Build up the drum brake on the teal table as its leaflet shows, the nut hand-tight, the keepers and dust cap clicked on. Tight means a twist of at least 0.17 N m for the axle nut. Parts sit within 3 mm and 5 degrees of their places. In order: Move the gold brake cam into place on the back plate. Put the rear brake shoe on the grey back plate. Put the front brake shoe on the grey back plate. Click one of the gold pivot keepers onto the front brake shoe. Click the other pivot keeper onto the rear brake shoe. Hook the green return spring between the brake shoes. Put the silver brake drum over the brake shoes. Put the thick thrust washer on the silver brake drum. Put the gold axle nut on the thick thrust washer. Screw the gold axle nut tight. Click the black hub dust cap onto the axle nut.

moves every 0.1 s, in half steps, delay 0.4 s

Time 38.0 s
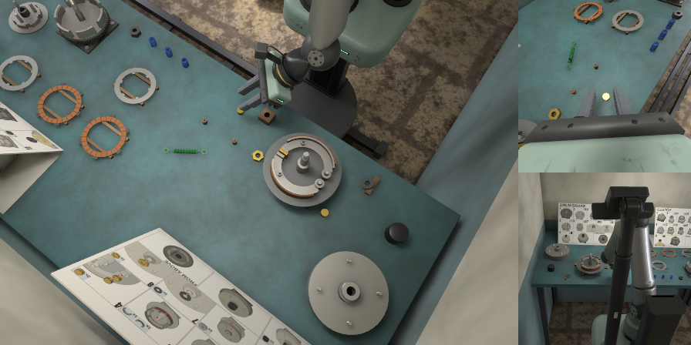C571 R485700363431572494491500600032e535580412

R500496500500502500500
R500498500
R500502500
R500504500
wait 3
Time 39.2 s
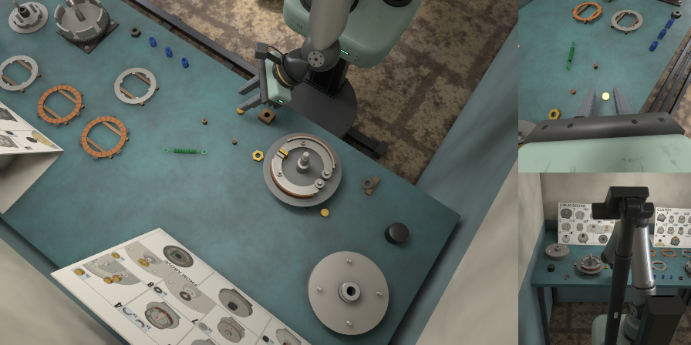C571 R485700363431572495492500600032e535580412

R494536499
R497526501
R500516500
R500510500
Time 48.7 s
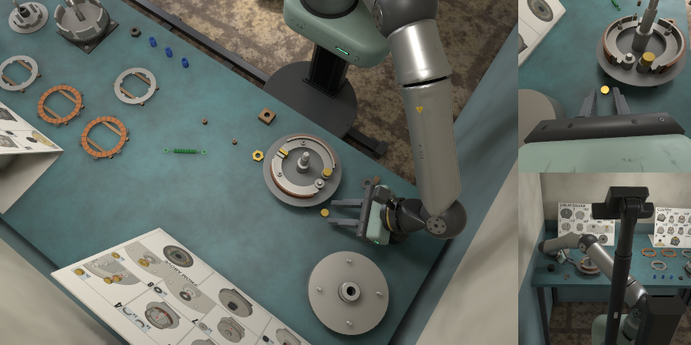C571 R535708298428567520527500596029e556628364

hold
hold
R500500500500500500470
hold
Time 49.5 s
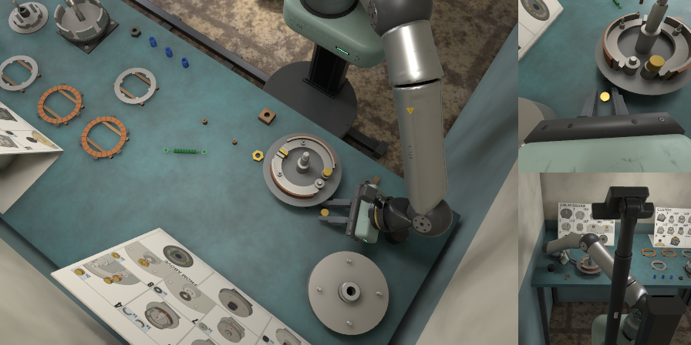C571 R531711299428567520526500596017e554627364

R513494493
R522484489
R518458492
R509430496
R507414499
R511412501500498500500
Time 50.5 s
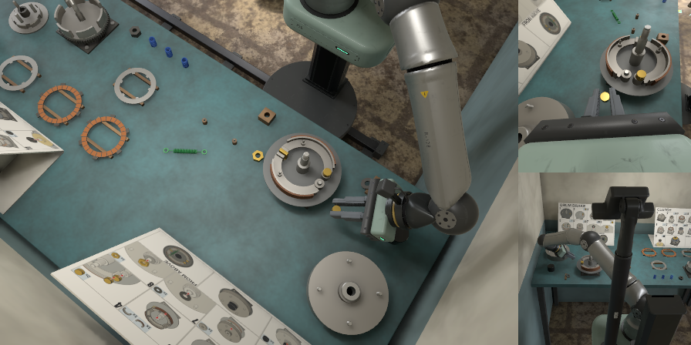C571 R535694297428567519526500597016e555623367

R502484530500464500500
R499494531500464500500
R496502529500462500500
R491510529500462500500
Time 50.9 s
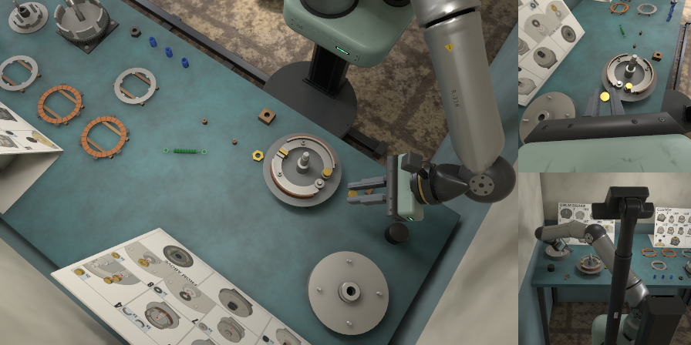C571 R539678301426567506509501600016e556609376

R484528530500466500500
R476546528500470500500
R475548521500478500500
R480540512500488500500
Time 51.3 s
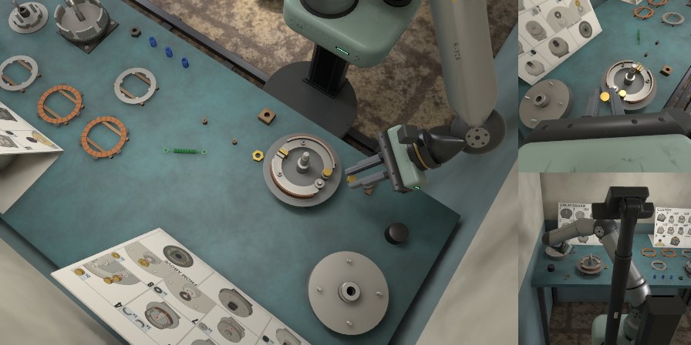C571 R539677306427567487483501599016e554595389

R486528506
R492514502
R497506501
hold
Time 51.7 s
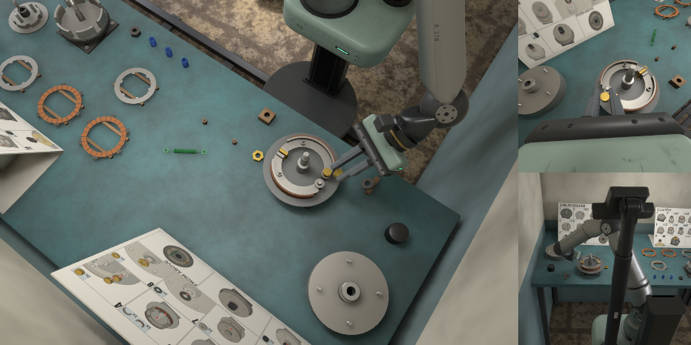C571 R534685312431567471462501592016e551589396

R500500500500498500500
hold
hold
hold
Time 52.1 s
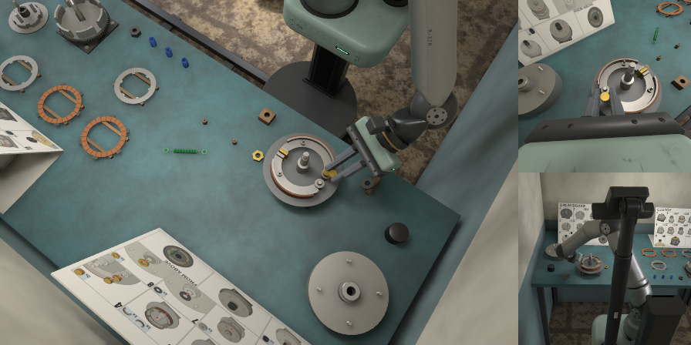C571 R532690313432567470460501592016e550590395

hold
R487502495
R473504488
R471510487501500498500
R479514489
R488518493
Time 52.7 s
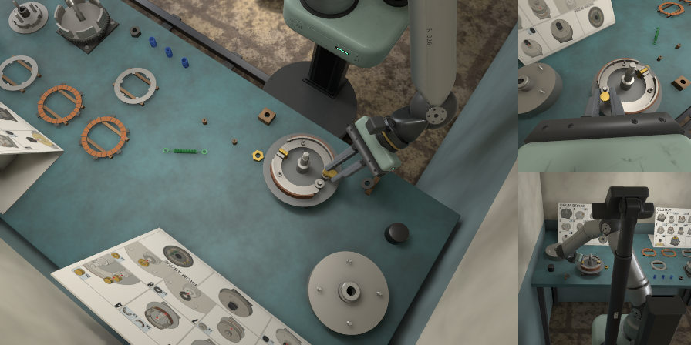C571 R532689313432567469459501591016e550590395

R496520498
R500520500
R498516499
R496518498
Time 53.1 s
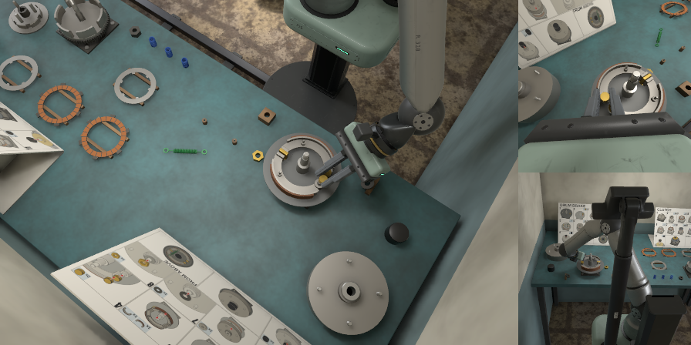C571 R527692311433567469459501591016e548591393

R495522497
hold
R496518498
hold
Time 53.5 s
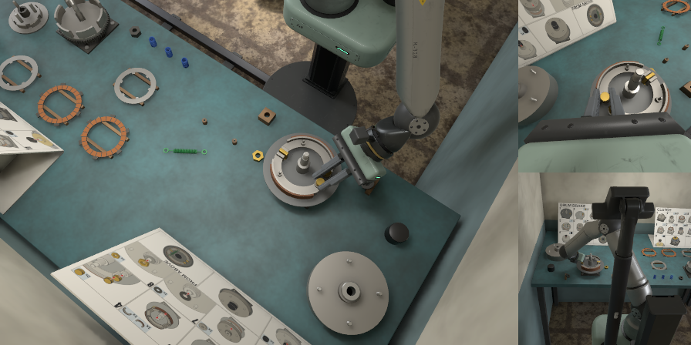C571 R526694310432567469459501591016e549592391

hold
R500508500
R502502501
R504498502
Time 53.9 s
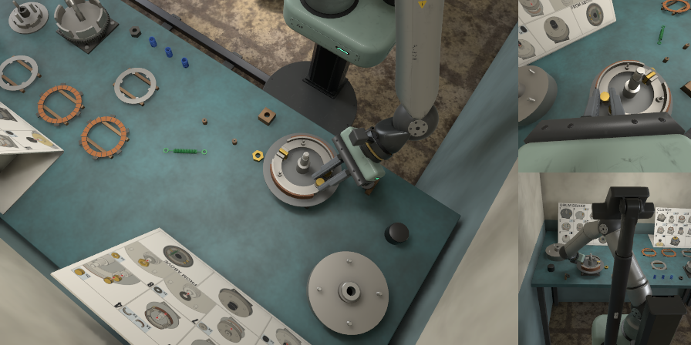C571 R526695310432566469459501591017e549593390

R504496502
hold
hold
R504494502500500500510
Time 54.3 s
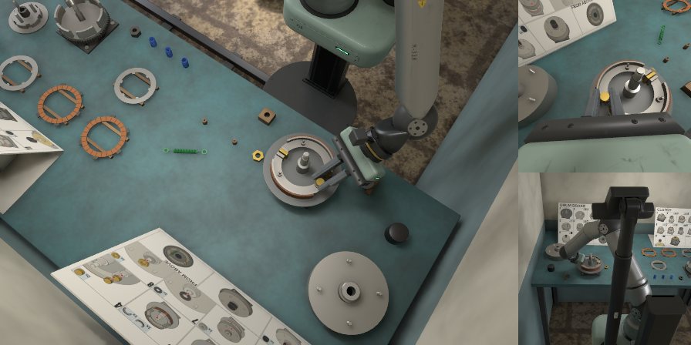C571 R526695310432567469459501591016e549593391

R504494502500500500508
hold
R502500501
hold
hold
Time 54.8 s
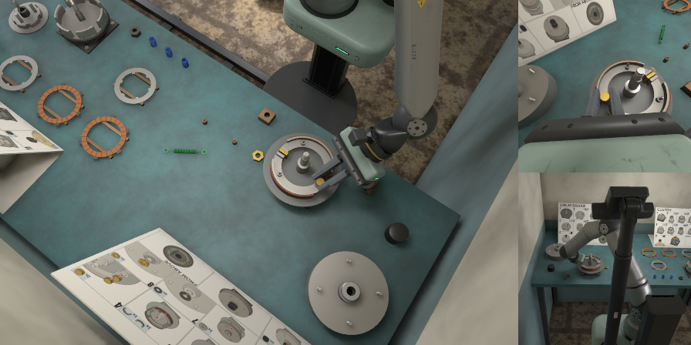C571 R526695310432567469459501591021e549593391

hold
R500482500
R498464499
R489450494500502500500
R475448487502504501500
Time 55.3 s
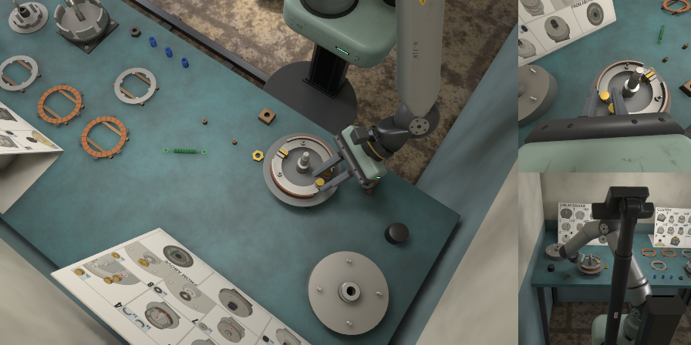C571 R527694311432567469459501591024e549592391

R447454476501508498500
R420468471501512498500
R404480485501516498500
R400488506501518498500
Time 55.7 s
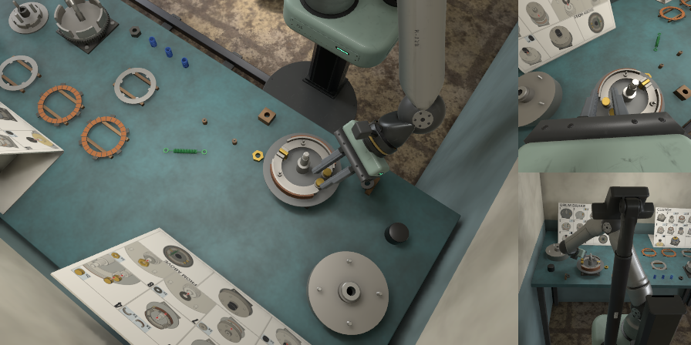C571 R525686310432567470460500592024e548590395

R400492522501518498500
R402498532501518498500
R403500534499518497500
R403502537500520496500
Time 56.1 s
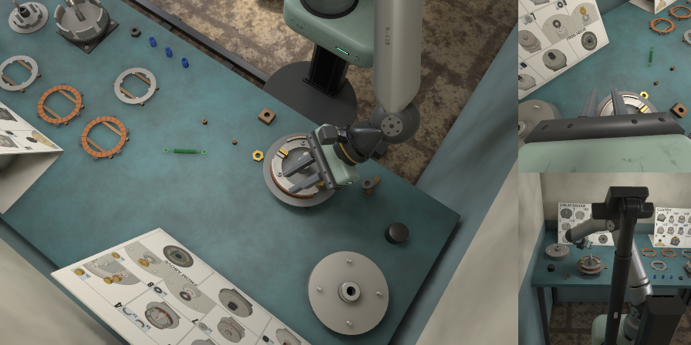C571 R507679306430568478470500595024e542590394

R404508540502520496500
R409516542501518498500
R421532551499516497500
R436550557499514497500
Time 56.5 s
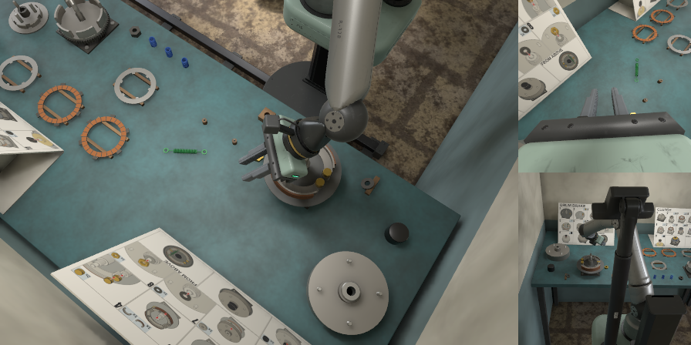C571 R488679312429569487482500598024e534589396

R453564559501512498500
R470570557501510498500
R484558543500506500500
R489540528
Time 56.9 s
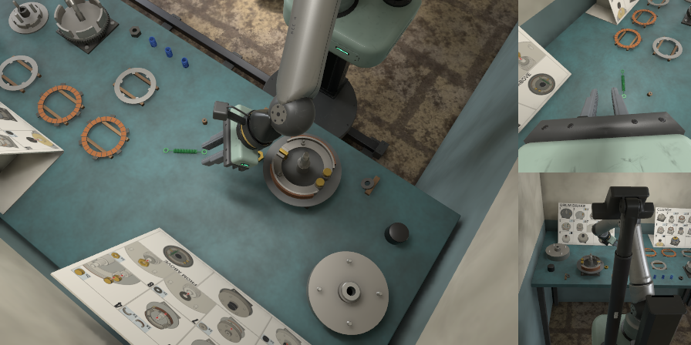C571 R466685323430572498497500600024e527590396

R493522517500502500500
R498512508
hold
hold
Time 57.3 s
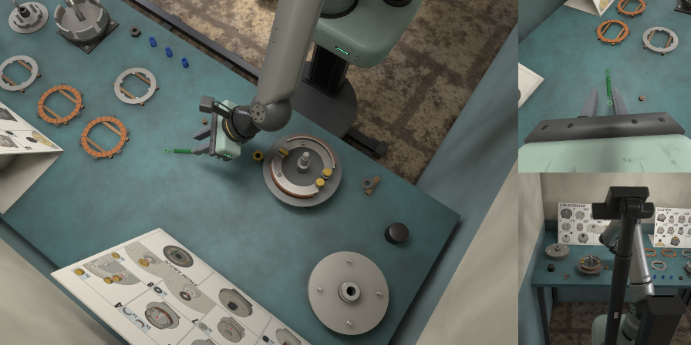C571 R460698334431572502503500600024e524593394

R500500500
hold
hold
R493510501
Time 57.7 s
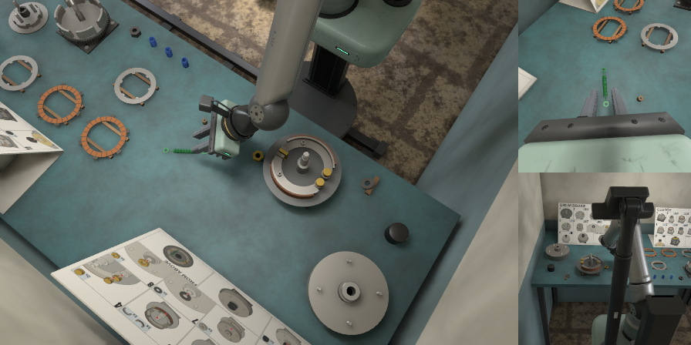C571 R459700336431572503504500600024e524593393

R487522500
R484534500
R488540501
R493536501
R498526499
R500514500
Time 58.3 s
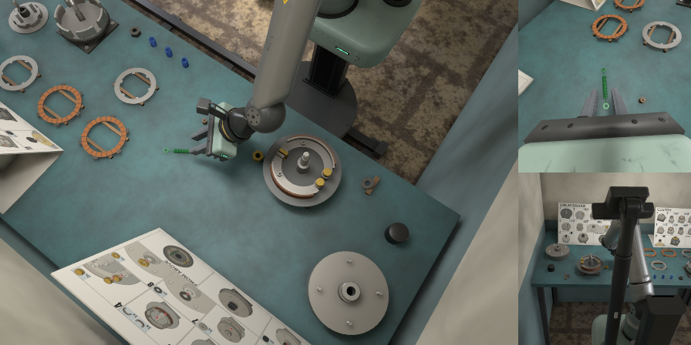C571 R458703336431572503504500600024e523595391

R500508500
R500504500
hold
R500500500500500500475
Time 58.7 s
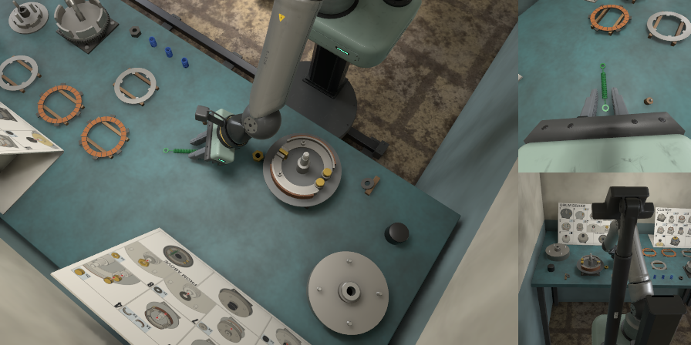C571 R456710336431572503504500600024e522599387

hold
hold
hold
hold
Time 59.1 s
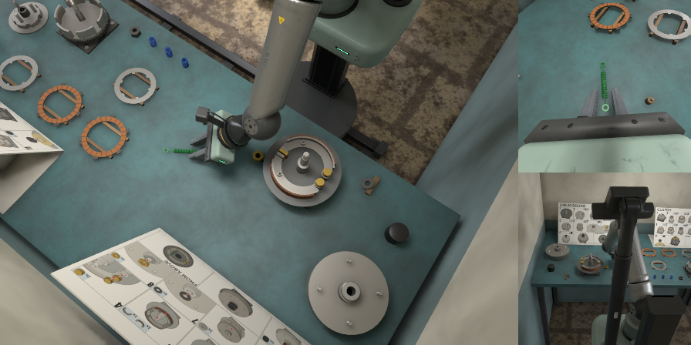C571 R456711336431572503504500600020e522600386

hold
R500484500
R503466499500498500500
R522458498500490500500
R543458496500480500500
R562462494500472500500
R573470496500468500500
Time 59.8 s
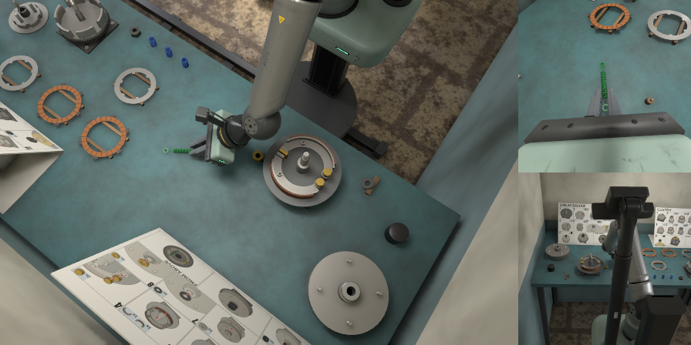C571 R456710336431572503504500600009e522599387

R576472493500466500500
R576470493500464500500
R575470495500464500500
R578470494500466500500
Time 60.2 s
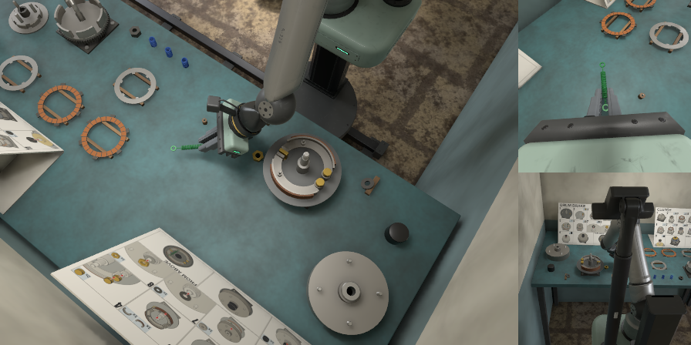C571 R465701335431572493490500599009e527591395

R576474493501466498500
R576478493501464498500
R575484495500464500500
R576492493500466500500
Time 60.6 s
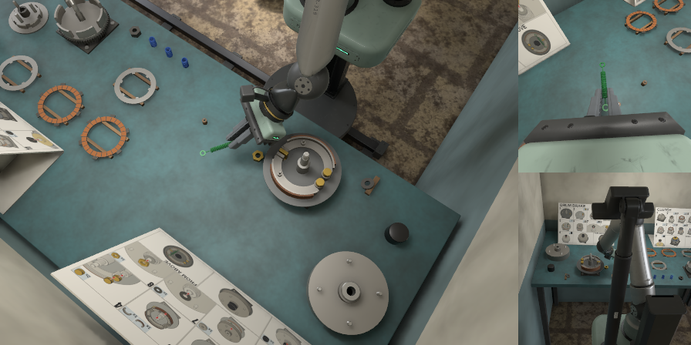C571 R479695334434572477466500594009e534583406

R574502492500466500500
R571508495500468500500
R556508498498476499500
R535506498499484497500
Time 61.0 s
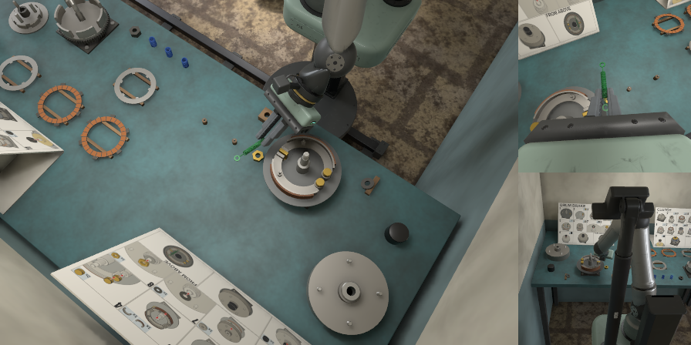C571 R499689332445572458439500580009e538579416

R520504497501490498500
R510502498
R503500499500498500500
hold
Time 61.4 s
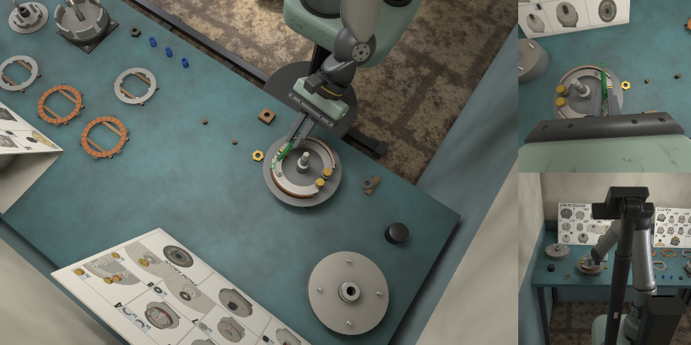C571 R514690331456572446423500564009e540577419

R500500500
hold
hold
hold
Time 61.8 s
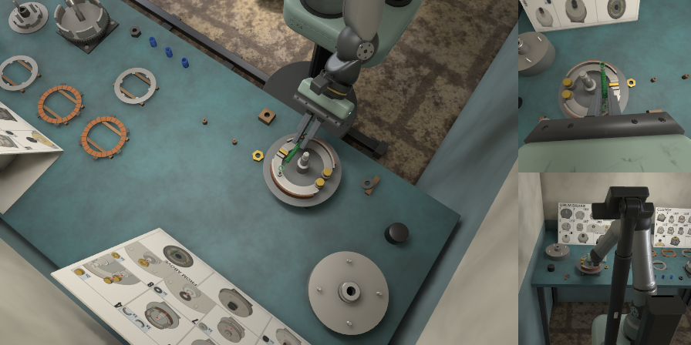C571 R517691331459572444420500560009e541577419

hold
R497506496
R495514493499498502500
R495520493
R499520497
R500514500
R499508502
